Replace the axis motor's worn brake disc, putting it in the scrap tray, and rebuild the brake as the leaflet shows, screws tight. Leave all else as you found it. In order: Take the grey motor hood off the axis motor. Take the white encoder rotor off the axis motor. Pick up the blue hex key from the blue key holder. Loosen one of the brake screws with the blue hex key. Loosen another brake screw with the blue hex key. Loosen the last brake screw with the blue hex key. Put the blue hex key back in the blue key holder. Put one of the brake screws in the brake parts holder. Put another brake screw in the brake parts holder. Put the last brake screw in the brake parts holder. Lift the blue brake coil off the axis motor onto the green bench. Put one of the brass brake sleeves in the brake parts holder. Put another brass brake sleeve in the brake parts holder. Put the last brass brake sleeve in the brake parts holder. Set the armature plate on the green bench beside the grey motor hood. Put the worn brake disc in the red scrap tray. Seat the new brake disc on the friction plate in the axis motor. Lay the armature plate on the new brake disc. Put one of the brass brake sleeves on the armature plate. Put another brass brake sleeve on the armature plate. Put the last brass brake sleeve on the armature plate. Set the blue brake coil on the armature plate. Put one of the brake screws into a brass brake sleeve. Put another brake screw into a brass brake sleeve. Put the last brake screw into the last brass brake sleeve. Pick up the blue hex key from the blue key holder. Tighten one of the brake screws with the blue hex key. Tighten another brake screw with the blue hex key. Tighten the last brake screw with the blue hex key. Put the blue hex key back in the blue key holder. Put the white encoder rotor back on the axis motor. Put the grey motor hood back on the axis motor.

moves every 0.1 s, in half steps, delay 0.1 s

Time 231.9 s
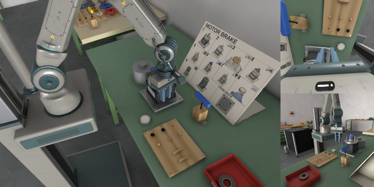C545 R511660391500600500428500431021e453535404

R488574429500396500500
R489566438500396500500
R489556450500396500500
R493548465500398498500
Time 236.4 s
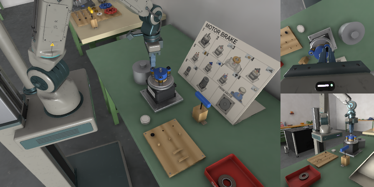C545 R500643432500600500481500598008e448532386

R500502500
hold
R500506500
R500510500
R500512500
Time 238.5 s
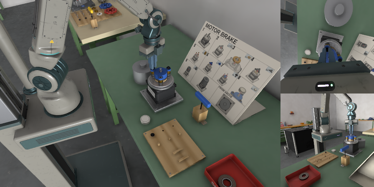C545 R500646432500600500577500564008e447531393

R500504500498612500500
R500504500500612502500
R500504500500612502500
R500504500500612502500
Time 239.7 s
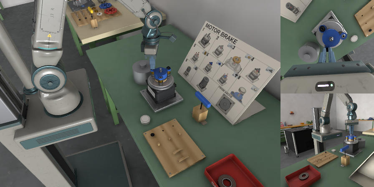C545 R500646432500600500473500404008e441529406

R500504500500612500500
R500504500500612500500e498502512
R500504500500612500500
R500504500500612500500
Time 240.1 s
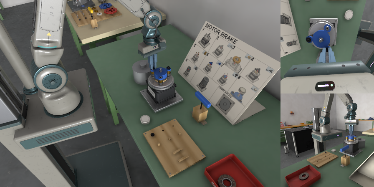C545 R500646432500600500410500456008e439529410

R500504498498614500500
R500504498500614500500
R500504498500612500500
R500504498498612500500
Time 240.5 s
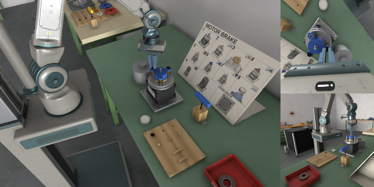C545 R500646432500600501407500538008e438530414

R500504498498606500500
R500504498500566500500
R500502498500524500500
hold
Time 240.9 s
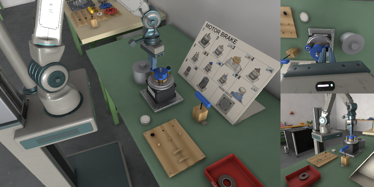C545 R500647432500600501445500584008e436530418

hold
R500504498500500500513
hold
R500502500
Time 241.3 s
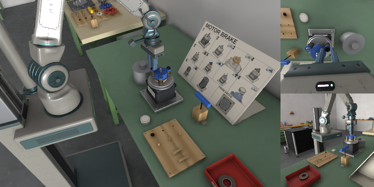C545 R500647432500600501446500584021e436530418

hold
R500498500
R500490500
R500478498500494500500
R500466486500462500500
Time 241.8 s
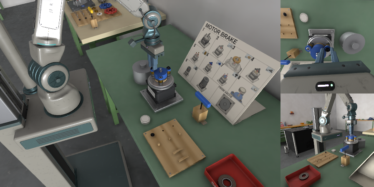C545 R500646432500600500446500584021e436530418

R499462469500428500500
R496480443500414500500
R496504420500412502500
R496520408500410502500
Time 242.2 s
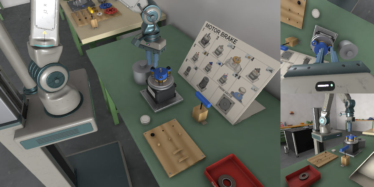C545 R500640425500600500415500553021e433527410

R494528404500410500500
R493542410500410500500
R494556418500410500500
R495566422500410500500
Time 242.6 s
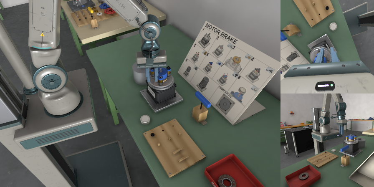C545 R499646405500600500401500488021e437527403

R495566424500410500500
R495566424500410500500
R495564424500410500500
R495564424500410500500
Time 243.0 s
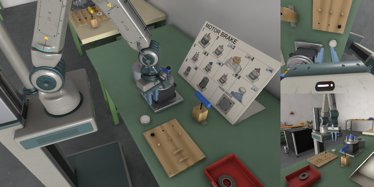C545 R498661389500600500430500429021e448531395

R495562428500410500500
R495554437500410500500
R496546447500410498500
R497542463500410498500
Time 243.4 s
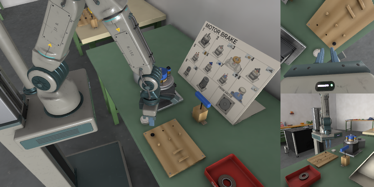C545 R498674373499600500490500400021e458538381

R499538478500416500500
R500530490500448500500
R501520496
R500510500500498500500
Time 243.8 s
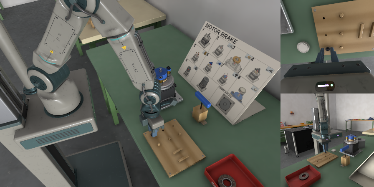C545 R497682367500600500545500411021e463544371

hold
hold
hold
R500500500500500500479
hold
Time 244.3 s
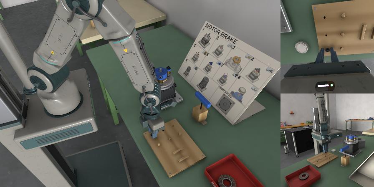C545 R497684367500600500546500411021e464545370

hold
hold
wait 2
R500480500
R501458504500494500500
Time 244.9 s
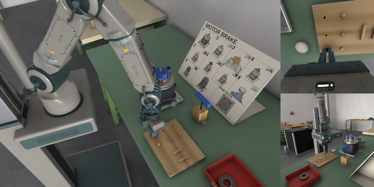C545 R497684367500600500546500411008e464545370

R504440525500458498500
R511430548500418498500
R516426565500402500500
R517428573502398500500
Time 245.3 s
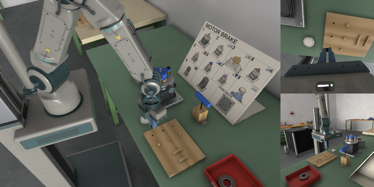C545 R498672372501600500571499430008e455537372

R519428578502398500500
R519428578500400500500
R519428578500400498500
R519428578502398498500
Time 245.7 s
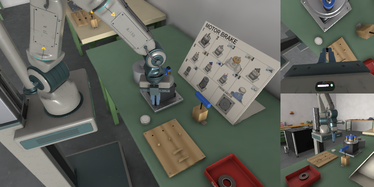C545 R502656389500600499600500499008e446532375

R517430575502398500500
R517434575502398500500
R518450569502398500500
R515474559500398498500
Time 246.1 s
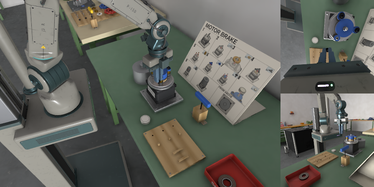C545 R506640406500600500573500569008e442530376

R510506544502398498500
R506528529502406498500
R504532513502442500500
R501524504500480500500
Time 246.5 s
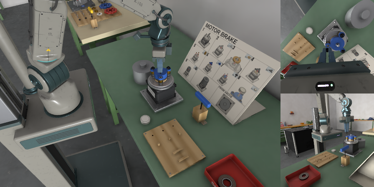C545 R508640416500600500506500600008e448534373

R498512502
hold
hold
hold
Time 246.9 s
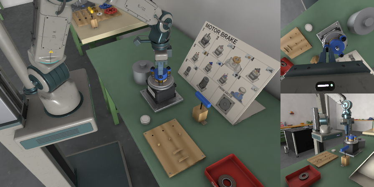C545 R508643416500600500497500600008e451535372

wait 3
R500502500
hold
R500506500
R500508500
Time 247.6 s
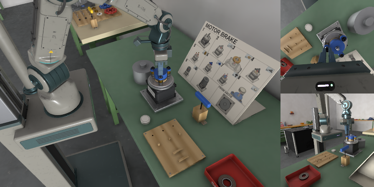C545 R508644416500600500497500600008e451535372

R500510500
R500500500
hold
hold
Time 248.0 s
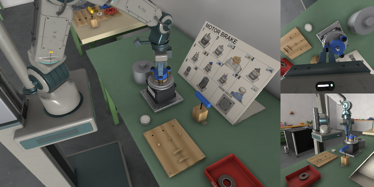C545 R508644416500600500497500600008e452535372

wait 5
R500498498
R500500498
R500506500
R500512500
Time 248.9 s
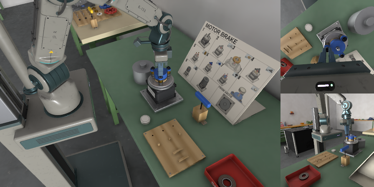C545 R508644416500600500497500600008e451535372

R500512502
R500510502
R500506502
hold
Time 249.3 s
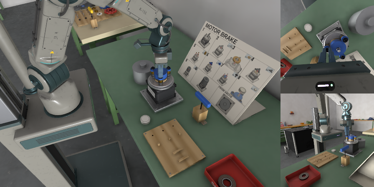C545 R508647416500600500497500600008e453536372

R500500500
hold
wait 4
R502502502502546500500
R502502502500594500500
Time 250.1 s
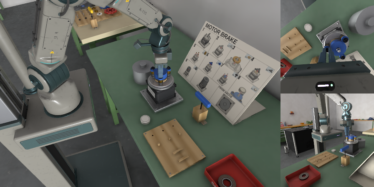C545 R508647416500600500501500600008e453536372

R502502502500612502500
R502502502500612502500
R502504500500612502500
R502504500498612502500
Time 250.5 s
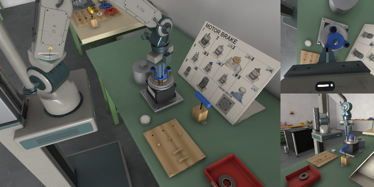C545 R508647416500600501575499567008e450533379

R502504500498612502500
R500504500500612502500
R500504500500612502500
R500504500500610502500
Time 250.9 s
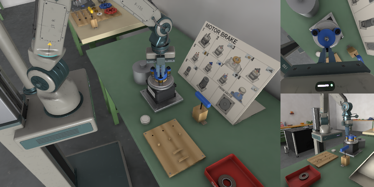C545 R508646416501600501599499488008e448532386

R500504500500610502500
R500504500500612502500e501500518
R500504500499612504500
R500504500499612504500
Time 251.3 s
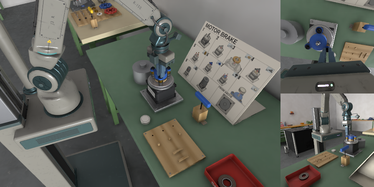C545 R509646416501600500558500418008e447531392

R498504500500612502500
R498504500500612500500
R498504500500612502500
R498504500500612502500
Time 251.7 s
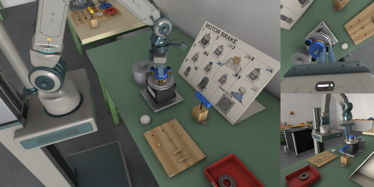C545 R509646416501600500477500403008e446530396

R498504500500612502500
R498504500500612502500
R498504500500612502500e498502516
R498504502498612502500
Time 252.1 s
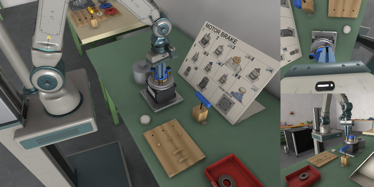C545 R508646416500600501412500452008e445530401

R498504502498612502500
R500504502500610500500
R500504502500612500500
R500504502500612500500
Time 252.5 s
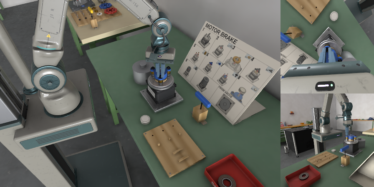C545 R508646416500600500406500534008e444530405

R500504502500612500500
R500504502500604500500e499502518
R500502500500564500500
R500502500500522500500
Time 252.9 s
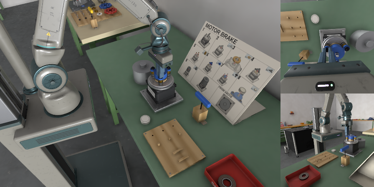C545 R508647416500600501457499590008e443531410

hold
hold
R502502500498500500513
hold
hold
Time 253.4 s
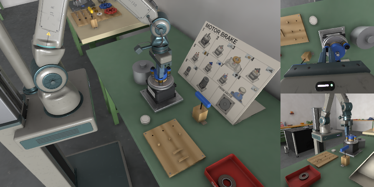C545 R508647416500600500460500592013e443531410

hold
R498498500
R500486500
R502472500500492502500
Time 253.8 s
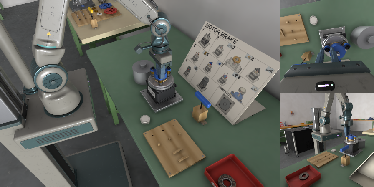C545 R508647416500600500460500592021e443531410

R507464497500456502500
R516464490502416500540
R529476480502398500540
R543490472500394500540
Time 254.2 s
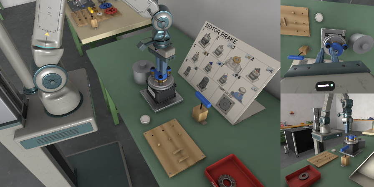C545 R510640416500600500433500574032e440529407

R553504470500394500540
R558512464500394500536
R558518462502394500500
R558520462502392500500
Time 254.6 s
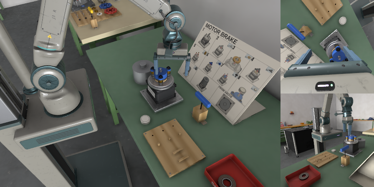C545 R520639409500600500400500504108e449532403

R558520462500392500500
R558520464500394498500
R560520465502394498500
R560520463502394498500
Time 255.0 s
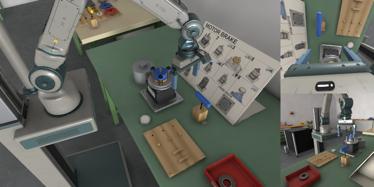C545 R533644401500600500428500431108e460539396

R558522464500394498500
R553524468500394498500
R540532474500394498500
R527540482500402500500e531538456
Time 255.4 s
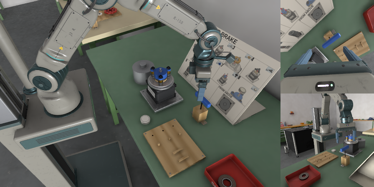C545 R546648393500600500500500400108e470547386

R513548492500438500500
R502552498
R498548502
R498538500
